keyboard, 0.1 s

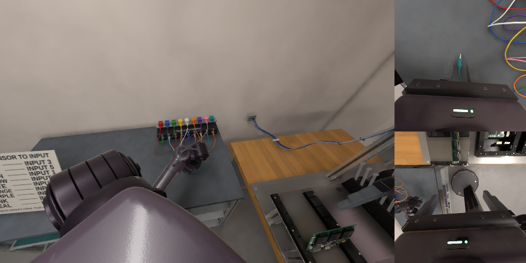R 260 235 8, 0 100 0, 24 0 -97, 110. L -61 660 371, -35 93 15, 38 -1 92, 30. Base. Head 42 45. Camera 1535, 0 71 70, 100 0 0

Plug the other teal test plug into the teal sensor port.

L> f1 s1
